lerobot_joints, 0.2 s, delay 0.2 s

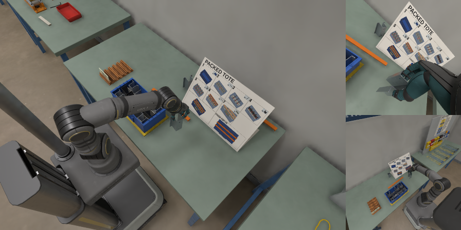R joints -48 -13 -62 121 -14 41 3, 412 -101 213, -21 3 -98, 96 -18 -21, 30, tips 12 16 104, 18 58 105, 3 58 105. Torso joints 585. Base. Camera 61 -450 1031, 36 39 -85, 74 -67 0
{"j1.pos": -48.2, "j2.pos": -12.8, "j3.pos": -62.2, "j4.pos": 120.6, "j5.pos": -14.3, "j6.pos": 41.1, "j7.pos": 3.3, "grip.pos": 37, "thumb_x.pos": 11.8, "thumb_y.pos": 15.6, "thumb_z.pos": 104.4, "index_x.pos": 18.1, "index_y.pos": 57.6, "index_z.pos": 105.3, "middle_x.pos": 3.0, "middle_y.pos": 58.1, "middle_z.pos": 105.0, "t1.pos": 585.2, "forward.pos": 0.0, "left.pos": 0.0, "turn_left.pos": 0.0}

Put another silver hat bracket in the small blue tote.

{"j1.pos": -38.3, "j2.pos": -13.9, "j3.pos": -37.7, "j4.pos": 124.4, "j5.pos": -27.7, "j6.pos": 47.1, "j7.pos": 43.1, "grip.pos": 18, "thumb_x.pos": 13.0, "thumb_y.pos": 34.5, "thumb_z.pos": 100.4, "index_x.pos": 17.5, "index_y.pos": 45.5, "index_z.pos": 102.0, "middle_x.pos": 3.3, "middle_y.pos": 51.4, "middle_z.pos": 102.7, "t1.pos": 585.3, "forward.pos": 0.0, "left.pos": -0.2, "turn_left.pos": 0.0}
